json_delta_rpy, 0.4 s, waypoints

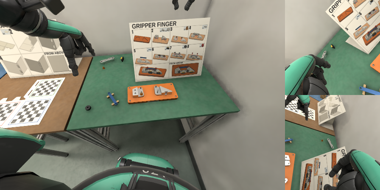R 568 -39 353, 0 0 -100, 26 97 0, 7, tips 16 31 125, 15 63 125, 6 43 74, -10 41 66, -21 39 59. L 396 270 232, 0 0 -100, -100 0 0, 72, tips 15 12 123, 15 -105 124, 6 -44 75, -10 -40 66, -21 -39 59. Base. Camera 139 14 423, 59 12 -80, 17 -99 -2

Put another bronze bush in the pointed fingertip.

{"right": {"position": {"x": 0.0, "y": -0.1, "z": 0.0}, "grip": 0.07, "thumb": {"thumb_x": 0.1, "thumb_y": -0.2, "thumb_z": 0.0}, "index": {"index_x": -0.1, "index_y": -0.1, "index_z": -0.1}, "middle": {"middle_x": 0.0, "middle_y": 0.1, "middle_z": 0.2}, "ring": {"ring_x": 0.0, "ring_y": 0.1, "ring_z": -0.6}, "little": {"little_x": 0.3, "little_y": 0.0, "little_z": 0.1}}, "left": {"position": {"x": 28.9, "y": 13.2, "z": -17.4}, "grip": 0.66, "thumb": {"thumb_x": 0.1, "thumb_y": -2.4, "thumb_z": 1.1}, "index": {"index_x": 0.1, "index_y": 8.2, "index_z": 1.8}, "middle": {"middle_x": 0.0, "middle_y": 0.0, "middle_z": -0.1}, "ring": {"ring_x": 0.0, "ring_y": -1.0, "ring_z": -1.0}, "little": {"little_x": 0.1, "little_y": 0.0, "little_z": -0.1}}}
